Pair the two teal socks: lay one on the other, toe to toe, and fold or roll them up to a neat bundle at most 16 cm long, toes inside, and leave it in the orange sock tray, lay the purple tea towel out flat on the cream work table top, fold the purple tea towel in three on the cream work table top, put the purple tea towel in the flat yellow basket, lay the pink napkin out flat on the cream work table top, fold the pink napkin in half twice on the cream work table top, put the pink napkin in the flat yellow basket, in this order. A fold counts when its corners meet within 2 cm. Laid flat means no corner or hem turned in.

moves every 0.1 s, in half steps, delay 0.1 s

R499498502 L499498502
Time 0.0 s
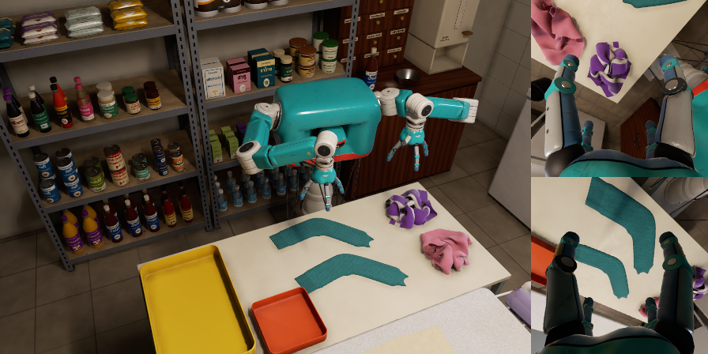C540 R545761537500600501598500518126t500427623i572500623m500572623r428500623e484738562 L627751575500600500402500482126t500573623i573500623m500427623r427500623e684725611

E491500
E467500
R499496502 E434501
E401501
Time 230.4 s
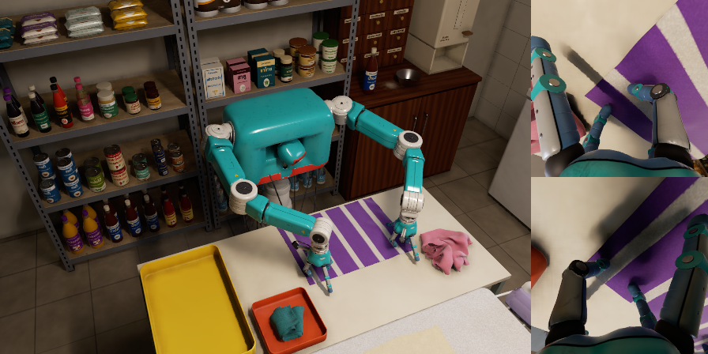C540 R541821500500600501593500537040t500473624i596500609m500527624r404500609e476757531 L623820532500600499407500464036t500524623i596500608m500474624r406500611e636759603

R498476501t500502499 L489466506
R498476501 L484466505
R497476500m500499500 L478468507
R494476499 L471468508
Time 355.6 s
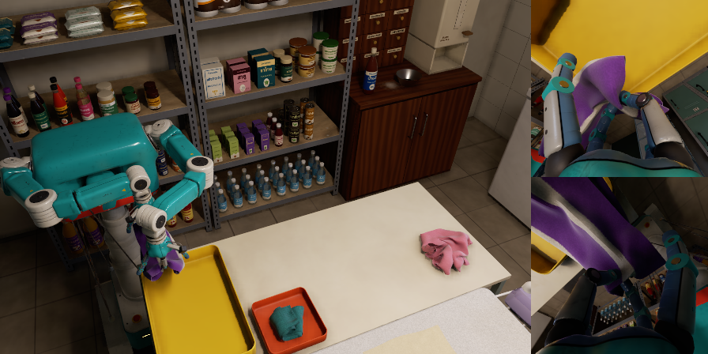C540 R391784526499600500459500591001t500494621i575500622m500509621r424500621e325735499 L412784481501600501541500409001t500507624i575500622m500492623r417500619e439742547

hold
hold
hold
hold
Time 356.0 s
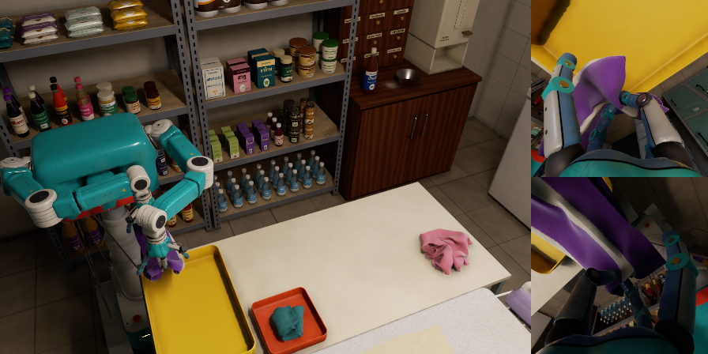C540 R391784526499600500459500591001t500494621i575500622m500509621r424500621e325735499 L412784481501600501541500409001t500507624i575500622m500492623r417500619e439742547

hold
R503498503 L503496503
B507498497
B520498491
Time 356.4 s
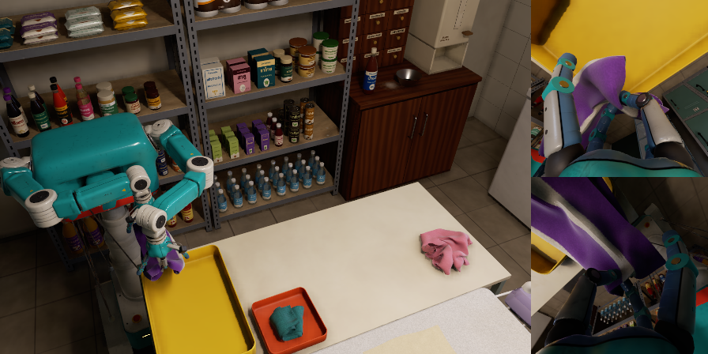C540 R392784526499600500459500591001t500494621i575500622m500509621r424500621e325735498 L412784481501600501540500409001t500507624i575500622m500492623r417500619e439742545

B533498490
B540499492
B538499492
B528498497
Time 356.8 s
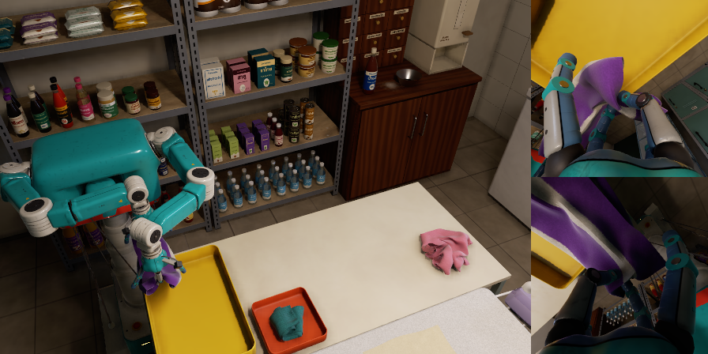C540 R394785508499600500465499594001t500494621i575500622m500509621r424500621e325735484 L412785462501600501535501406001t500507624i575500622m500492623r417500619e442742524

L494492507
hold
L500494508498500501500
hold
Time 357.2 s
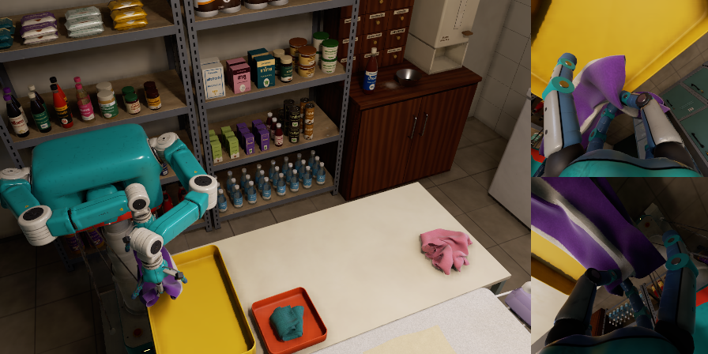C540 R396784505499600500465500594001t500494621i575500622m500509621r424500621e328735481 L413784459501600501535500406001t500507624i575500622m500492623r417500619e444742523

hold
L501498502
hold
hold
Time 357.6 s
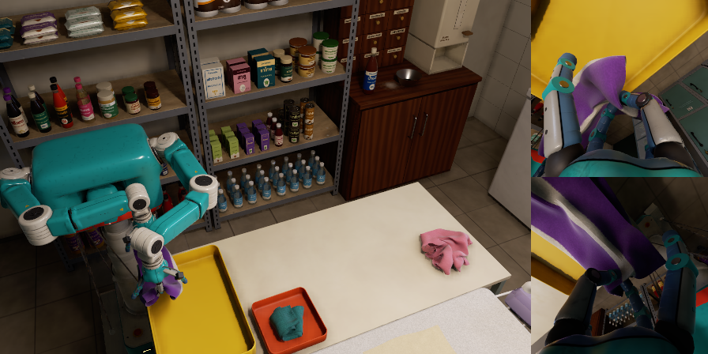C540 R396784505499600500465500594001t500494621i575500622m500509621r424500621e328735481 L413784458500600500535500406001t500507624i575500622m500492623r417500619e444742523

hold
hold
B500500500
B500500502
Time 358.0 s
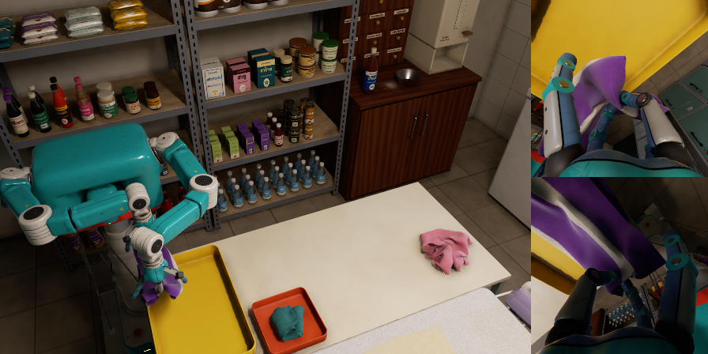C540 R396784505499600500465500594001t500494621i575500622m500509621r424500621e328735481 L413784458500600500535500406001t500507624i575500622m500492623r417500619e444743523

B500500512
B500500530
L501496504 B500501543
L502496505 B500502544
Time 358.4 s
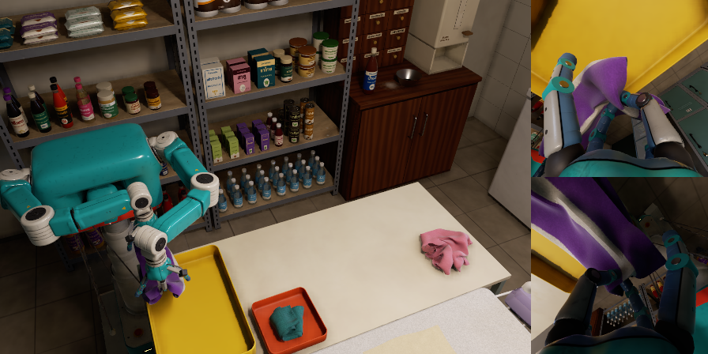C540 R399784508499600500459500591001t500494621i575500622m500509621r424500621e334735480 L419784463500600500540500409001t500507624i575500622m500492623r417500619e447742531

R502498501 B500504535
B501506518
R497496501 L496496498
hold
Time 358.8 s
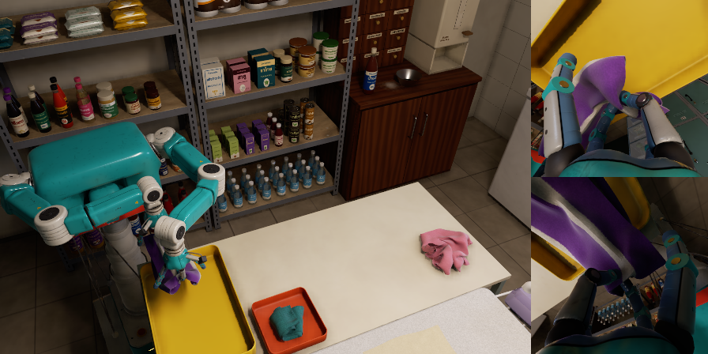C540 R404785513499600500452500588001t500494621i575500622m500509621r424500621e340735480 L428785469500600500548500412001t500507624i575500622m500492623r417500619e450743538

hold
hold
R500498500
hold
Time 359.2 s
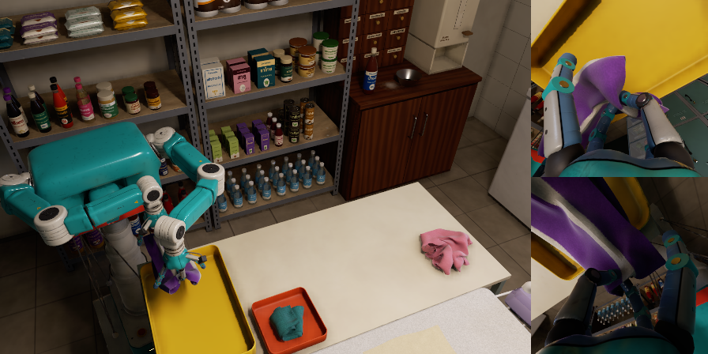C540 R404784513499600500452500588001t500494621i575500622m500509621r424500621e340735480 L428784469500600500548500412001t500507624i575500622m500492623r417500619e449742537

hold
hold
hold
B500500500
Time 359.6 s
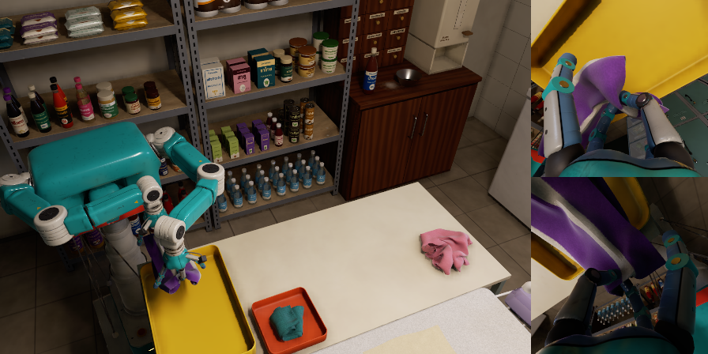C540 R403784513499600500452500588001t500494621i575500622m500509621r424500621e339735480 L427784469500600500548500412001t500507624i575500622m500492623r417500619e449742537

hold
hold
hold
hold
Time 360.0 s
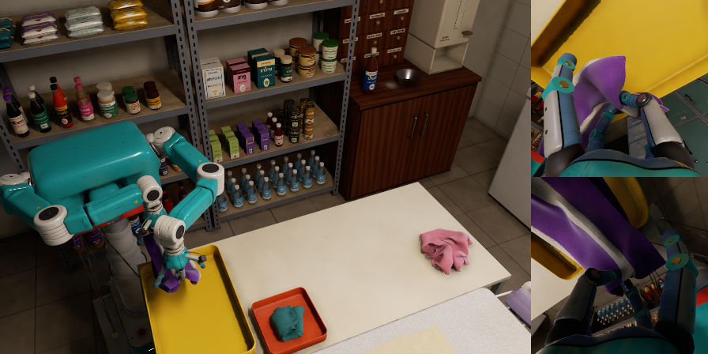C540 R403784513499600500452500588001t500494621i575500622m500509621r424500621e339735480 L427784470500600500548500412001t500507624i575500622m500492623r417500619e449742538

hold
R499496502 L499496502
R505498494500502500500 L503496493498502499500
R512498484 L508498482495502497500
